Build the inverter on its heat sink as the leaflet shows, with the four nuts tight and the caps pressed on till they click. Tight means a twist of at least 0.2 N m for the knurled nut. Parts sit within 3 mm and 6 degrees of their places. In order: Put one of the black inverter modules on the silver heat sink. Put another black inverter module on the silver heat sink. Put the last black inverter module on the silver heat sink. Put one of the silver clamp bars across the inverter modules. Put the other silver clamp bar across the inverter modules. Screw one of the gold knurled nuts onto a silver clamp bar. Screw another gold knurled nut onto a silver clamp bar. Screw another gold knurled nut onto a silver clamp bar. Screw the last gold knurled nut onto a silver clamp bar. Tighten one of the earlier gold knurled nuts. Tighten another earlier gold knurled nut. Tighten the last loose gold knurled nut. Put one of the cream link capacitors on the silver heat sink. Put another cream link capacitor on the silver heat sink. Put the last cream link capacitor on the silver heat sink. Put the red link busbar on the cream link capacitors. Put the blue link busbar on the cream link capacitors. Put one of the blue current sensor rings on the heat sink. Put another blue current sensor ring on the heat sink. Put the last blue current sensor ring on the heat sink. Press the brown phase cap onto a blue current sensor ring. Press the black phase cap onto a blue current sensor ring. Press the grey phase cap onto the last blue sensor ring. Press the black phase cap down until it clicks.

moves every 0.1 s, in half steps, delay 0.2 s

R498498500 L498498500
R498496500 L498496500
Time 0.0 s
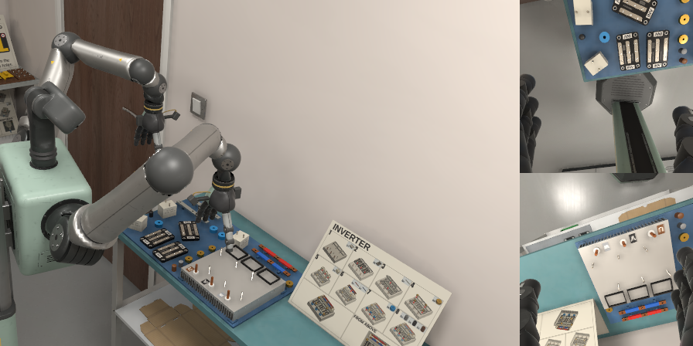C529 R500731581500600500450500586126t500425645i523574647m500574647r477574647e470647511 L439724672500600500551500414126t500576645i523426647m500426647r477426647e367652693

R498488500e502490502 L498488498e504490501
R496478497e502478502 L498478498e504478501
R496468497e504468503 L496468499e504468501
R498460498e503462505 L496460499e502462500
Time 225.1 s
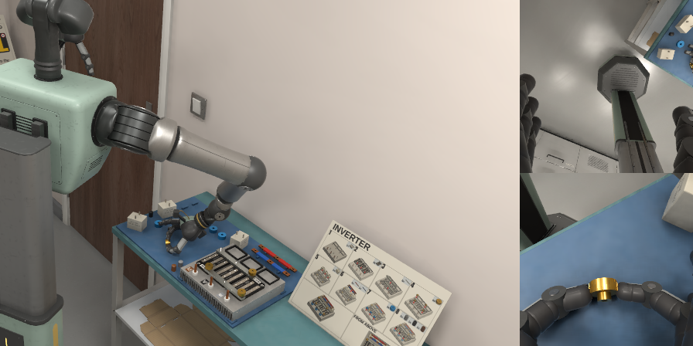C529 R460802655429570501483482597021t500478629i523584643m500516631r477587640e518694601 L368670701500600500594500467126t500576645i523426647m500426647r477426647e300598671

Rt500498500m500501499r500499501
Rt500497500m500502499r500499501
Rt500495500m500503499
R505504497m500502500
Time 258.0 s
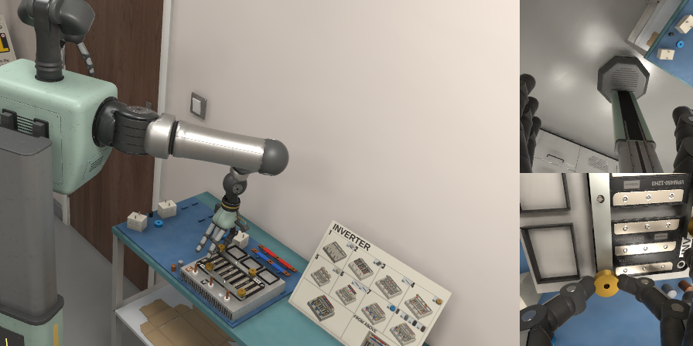C529 R506783635491599495417490445017t500482644i523579645m500516646r477584643e528670580 L368670701499600500594500467126t500576645i523426647m500426647r477426647e300598670

R495500497500612500500
R495498497500612500500
R495500497500610500500
R495500497500610500500
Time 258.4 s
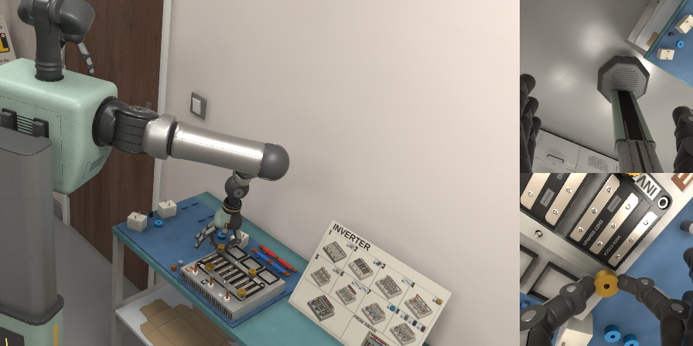C529 R506783635490599503404490527017t500482644i523579645m500516646r477584643e528670573 L368670701499600500594500467126t500576645i523426647m500426647r477426647e300598671

R494498499500610500500
R494498499500614500500
R494500499500610500500e500500502
R494500499500610498500
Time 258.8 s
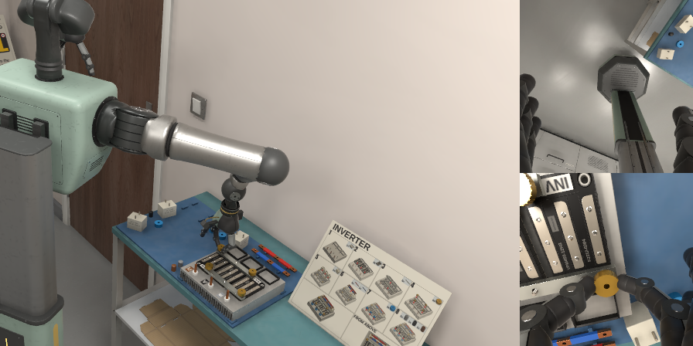C529 R506783635495599509458490590017t500482644i523579645m500516646r477584643e528670569 L368670701499600500594500467126t500576645i523426647m500426647r477426647e300598671

R496498499500612498500
R496498499500612498500
R496500501500610498500
R496498501502604500500e501504527
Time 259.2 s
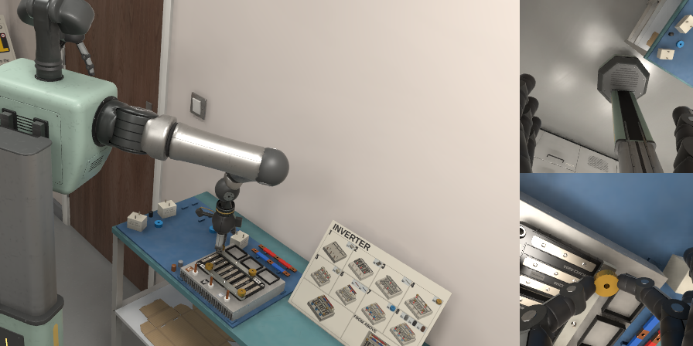C529 R506783635504599509539490591017t500482644i523579645m500516646r477584643e528671571 L368670701499600500594500467126t500576645i523426647m500426647r477426647e300598671

R496498499502564500500
R498498500500522498500
hold
hold
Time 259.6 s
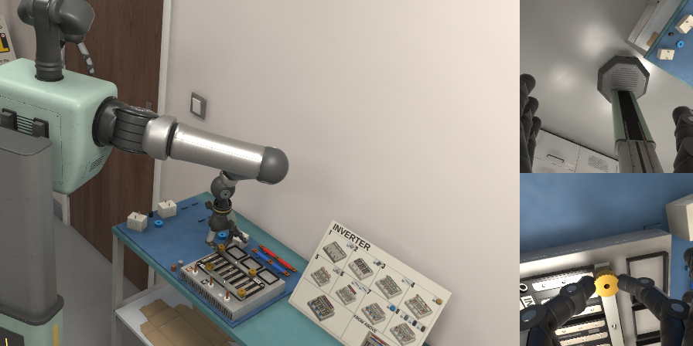C529 R506783635508599506578490561017t500482644i523579645m500516646r477584643e528671574 L368670701499600500594500467126t500576645i523426647m500426647r477426647e300598671

R498500500500498500500t500519492i500499500m500471486r500504498
R498498500500490500500t500506498m500490497r500501499
R498498500500454500500t500499500i500501500m500500501r500499500
R500498500500416500500i500501500m500500499r500499501
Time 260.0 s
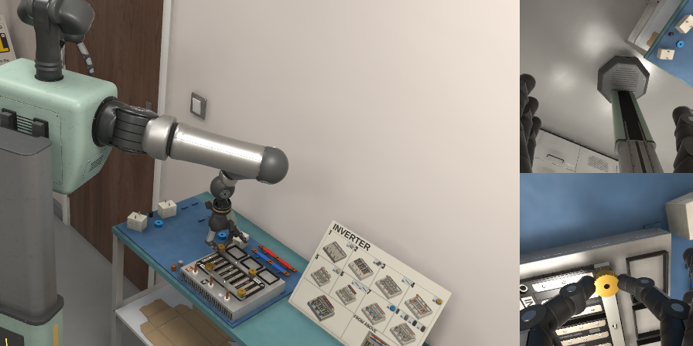C529 R506783635508599506576490564018t500482644i523578645m500517646r477585642e528671574 L368670701499600500594500467126t500576645i523426647m500426647r477426647e300598671

R500498498502398502500
R500498498502394502500t500500499m500500499
R500498498500394500500t500498500i500504498m500502500r500502499
R498500500500394500500m500503500r500503498
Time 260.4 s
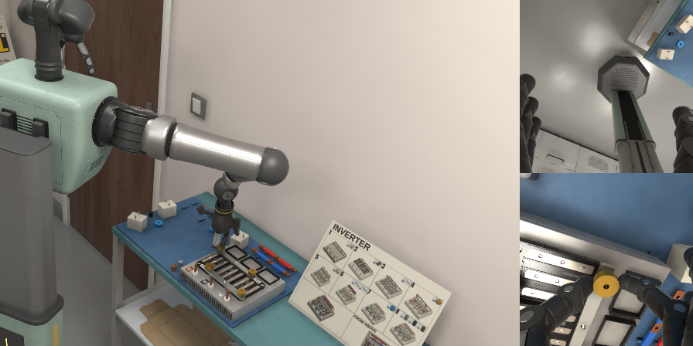C529 R506783635501599511516489598022t500479644i523579645m500519646r477585643e528670570 L368670701499600500594500467126t500576645i523426647m500426647r477426647e300598671

R498500500500392500500m500502500
R500498500500392500500t500499500e502496513
R498498500500392502500
R498498500500394500500
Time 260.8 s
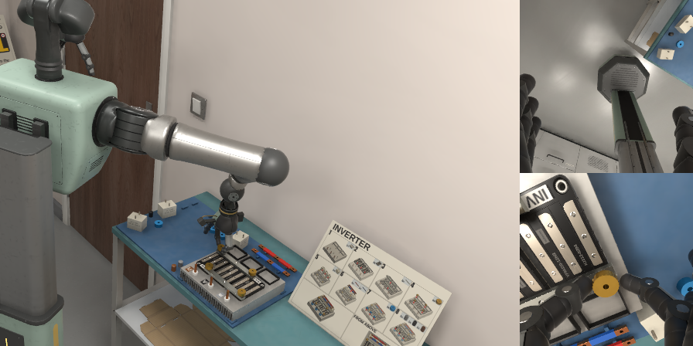C529 R506783635494599508440489579026t500477644i523582643m500521646r477585643e528670570 L368670701499600500594500467126t500576645i523426647m500426647r477426647e300598671

R498498500500394500500t500501500
R498496500500394500500i500505497r500506496e501500533
R498498500500394500500t500500501i500512492r500512492
R498498500500394500500i500512493
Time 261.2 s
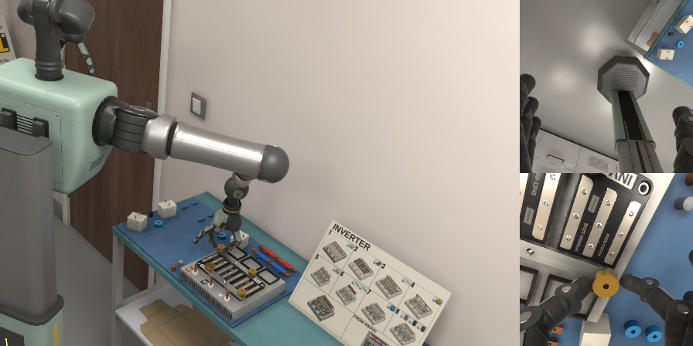C529 R506783635489599501401489510026t500477644i523583642m500521646r477585643e528670575 L368670701499600500594500467126t500576645i523426647m500426647r477426647e300598671

R496498499500392500500i500510493r500507495
R498498500500394500500i500508494m500501500r500504497e499498535
R498498498500394500500r500504497
R496498499500394500500t500499500i500507494
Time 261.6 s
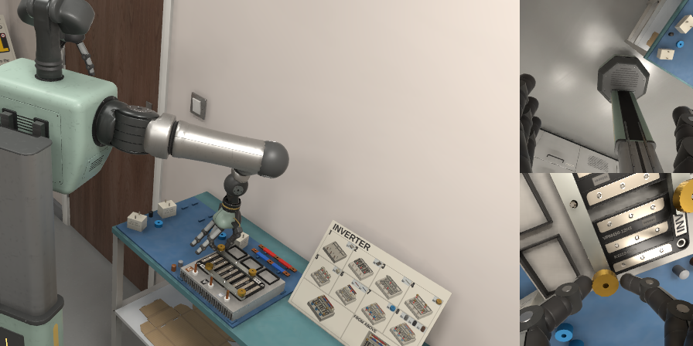C529 R506783635492599493424490435026t500477645i523596635m500521646r477594637e528670581 L368670701499600500594500467126t500576645i523426647m500426647r477426647e300598671

R496498497500394500500i500507494r500504496e498496530
R496498499500394500500i500504496r500504496
R498498500500394500500i500502498
R496498497500394500500r500503497
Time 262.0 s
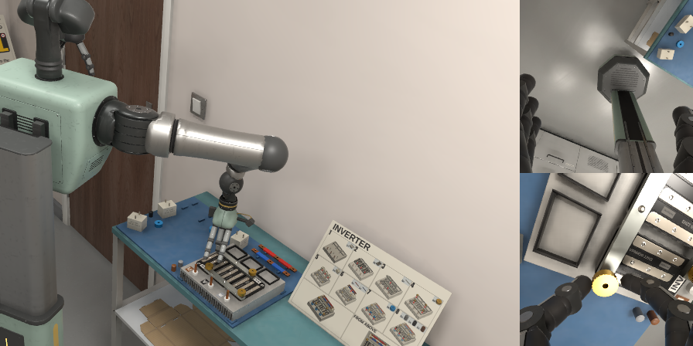C529 R506783635500599490495490401028t500476645i523602630m500522646r477596635e528669586 L368670701499600500594500467126t500576645i523426647m500426647r477426647e300598671

R496498497500394500500e500492510
R498498498500394500500
R498498500500394500500
R498498498500402500500t500502500m500499501r500508493
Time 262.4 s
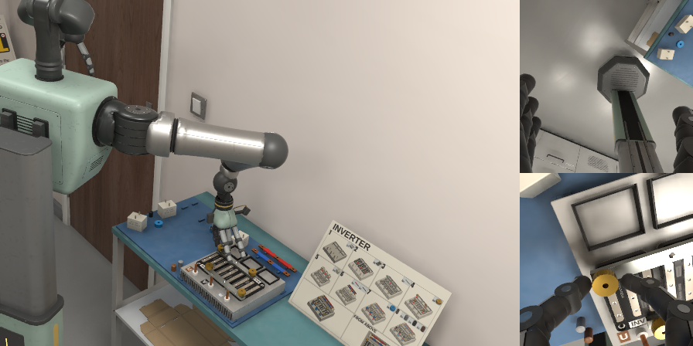C529 R506783635507599493568490428028t500476645i523602629m500522646r477595636e528668588 L368670701499600500594500467126t500576645i523426647m500426647r477426647e300598671

R496498497500440500500t500505500m500496501
R496498497500478500500m500495500r500507494
R498498498t500504499m500494498r500504496
R498498498500508500500t500510496i500496504m500485494r500501499
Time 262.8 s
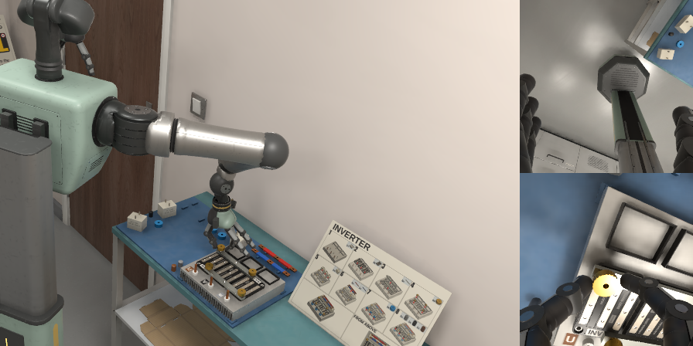C529 R506783635510599497594489467023t500479645i523602629m500519647r477599632e528667586 L368670701499600500594500467126t500576645i523426647m500426647r477426647e300598671

R498498500500546500500t500511496i500494505r500496503
R498498500500586500500t500512496i500494505m500484494r500494505e498500518
R500498500500604500500t500513495i500494505m500483493r500494504
R500498498500608498500i500494505m500482493r500496503
